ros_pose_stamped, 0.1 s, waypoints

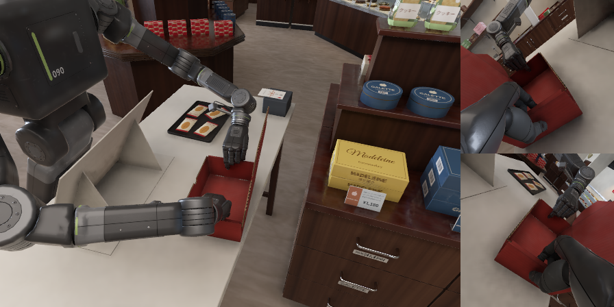R 481 -118 853, 0 10 -99, -7 99 10, 0, tips 16 38 124, 17 56 123, 7 46 62, -10 43 56, -22 42 51. L 463 116 853, 1 -24 -97, -6 97 -24, 3, tips 15 -30 124, 18 -49 122, 7 -47 62, -10 -43 56, -22 -42 51. Base. Camera 667 -560 1470, -22 75 -62, 96 29 1
right_pose: {position: {x: 0.4815, y: -0.1181, z: 0.8526}, orientation: {x: -0.037, y: 0.998, z: 0.052, w: 0.001}}
right_gripper: {position: 0.0000}
right_thumb: {thumb_x: 0.0155, thumb_y: 0.0381, thumb_z: 0.1237}
right_index: {index_x: 0.0169, index_y: 0.0559, index_z: 0.1228}
right_middle: {middle_x: 0.0068, middle_y: 0.0460, middle_z: 0.0618}
right_ring: {ring_x: -0.0103, ring_y: 0.0434, ring_z: 0.0559}
right_little: {little_x: -0.0223, little_y: 0.0418, little_z: 0.0510}
left_pose: {position: {x: 0.4627, y: 0.1165, z: 0.8534}, orientation: {x: -0.031, y: 0.992, z: -0.120, w: 0.003}}
left_gripper: {position: 0.0027}
left_thumb: {thumb_x: 0.0153, thumb_y: -0.0304, thumb_z: 0.1245}
left_index: {index_x: 0.0176, index_y: -0.0494, index_z: 0.1215}
left_middle: {middle_x: 0.0067, middle_y: -0.0468, middle_z: 0.0617}
left_ring: {ring_x: -0.0098, ring_y: -0.0431, ring_z: 0.0562}
left_little: {little_x: -0.0218, little_y: -0.0422, little_z: 0.0512}
base: {forward: 0.0000, left: 0.0000, turn_left: 0.000}

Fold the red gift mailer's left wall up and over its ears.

right_pose: {position: {x: 0.4809, y: -0.1203, z: 0.8493}, orientation: {x: -0.038, y: 0.998, z: 0.055, w: -0.007}}
right_thumb: {thumb_x: 0.0213, thumb_y: 0.0788, thumb_z: 0.0995}
right_index: {index_x: 0.0226, index_y: 0.0263, index_z: 0.1044}
right_middle: {middle_x: 0.0064, middle_y: 0.0447, middle_z: 0.0637}
right_ring: {ring_x: -0.0105, ring_y: 0.0427, ring_z: 0.0564}
right_little: {little_x: -0.0219, little_y: 0.0418, little_z: 0.0510}
left_pose: {position: {x: 0.4616, y: 0.1156, z: 0.8457}, orientation: {x: -0.032, y: 0.994, z: -0.108, w: -0.001}}
left_gripper: {position: 0.0000}
left_thumb: {thumb_x: 0.0208, thumb_y: -0.0684, thumb_z: 0.1065}
left_index: {index_x: 0.0211, index_y: -0.0318, index_z: 0.1115}
left_middle: {middle_x: 0.0067, middle_y: -0.0449, middle_z: 0.0626}
left_ring: {ring_x: -0.0099, ring_y: -0.0432, ring_z: 0.0559}
left_little: {little_x: -0.0216, little_y: -0.0416, little_z: 0.0516}
base: {forward: 0.0000, left: -0.0002, turn_left: -0.001}
